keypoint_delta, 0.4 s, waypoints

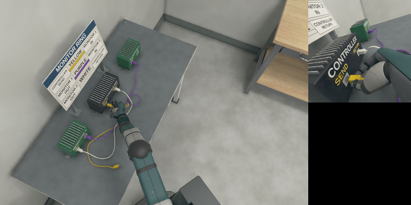R -215 1407 698, -77 50 39, 48 6 87, 2, tips 14 34 124, 16 59 125, 7 45 63. Base. Camera 1454, 3 89 46, 100 -3 0

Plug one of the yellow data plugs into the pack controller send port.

R496498500502500504497499496t507529488i506470485m500500500
